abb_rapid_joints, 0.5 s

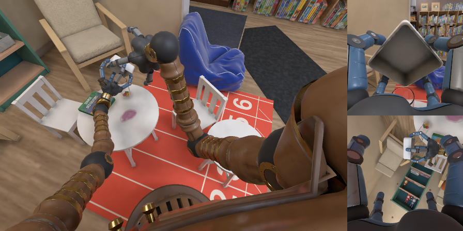R joints 2 24 -14 137 3 -109 -76, 678 -117 970, 77 13 -62, -10 99 9, 195, tips 0 -110 179, 109 0 179, 0 109 179, -109 0 179. L joints -21 35 31 40 110 -54 6, 934 -33 739, 71 -64 30, -63 -39 67, 123, tips 0 72 178, 71 0 178, 0 -71 179, -72 0 178. Torso joints 183. Camera 89 -17 1418, 50 -22 -84, -40 -92 1
T_ROB_R: MoveAbsJ [1.6,23.7,-14.5,137.0,2.5,-108.6,-76.3], vmax, fine, tool0;
T_ROB_R: g_MoveTo 195.4;
T_ROB_R: Set_thumb [0.0,-109.6,178.9];
T_ROB_R: Set_index [109.4,-0.1,179.0];
T_ROB_R: Set_middle [0.0,109.4,179.0];
T_ROB_R: Set_ring [-109.4,-0.1,179.0];
T_ROB_L: MoveAbsJ [-21.0,35.1,31.1,40.1,109.9,-53.5,6.0], vmax, fine, tool0;
T_ROB_L: g_MoveTo 123.1;
T_ROB_L: Set_thumb [0.0,71.5,178.5];
T_ROB_L: Set_index [71.1,-0.2,178.4];
T_ROB_L: Set_middle [0.0,-71.2,178.5];
T_ROB_L: Set_ring [-71.6,-0.3,178.4];
Set_torso [183.2];

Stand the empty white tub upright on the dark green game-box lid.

T_ROB_R: Set_ring [-109.3,-0.1,179.0];
T_ROB_L: MoveAbsJ [-19.1,29.5,22.0,56.8,93.3,-44.1,30.6], vmax, fine, tool0;
T_ROB_L: g_MoveTo 108.2;
T_ROB_L: Set_thumb [0.0,43.5,173.5];
T_ROB_L: Set_index [30.2,-0.8,168.4];
T_ROB_L: Set_middle [1.6,-30.3,169.5];
T_ROB_L: Set_ring [-30.6,1.6,168.4];
